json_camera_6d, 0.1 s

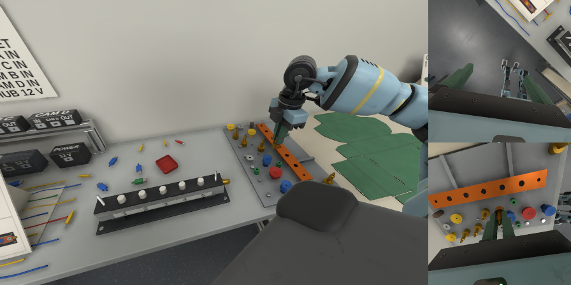R 211 -14 545, -1 76 65, 29 62 -73, 11. L -399 153 50, 0 77 64, 77 -41 49, 110. Base. Head -40 40. Camera 440, 0 -77 -64
{"right": {"position": [0.211, -0.014, 0.545], "rotation": [0.958, -0.177, 0.224, 0.286, 0.621, -0.730], "gripper": 0.011}, "left": {"position": [-0.399, 0.153, 0.050], "rotation": [-0.642, -0.493, 0.587, 0.766, -0.413, 0.492], "gripper": 0.110}, "base": [0.000, 0.000, 0.000], "head": [-0.696, 0.698]}

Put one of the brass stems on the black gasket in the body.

{"right": {"position": [0.180, -0.030, 0.514], "rotation": [0.936, -0.225, 0.270, 0.352, 0.604, -0.715], "gripper": 0.006}, "left": {"position": [-0.399, 0.153, 0.050], "rotation": [-0.642, -0.493, 0.587, 0.766, -0.414, 0.492], "gripper": 0.110}, "base": [0.000, 0.000, 0.000], "head": [-0.695, 0.698]}
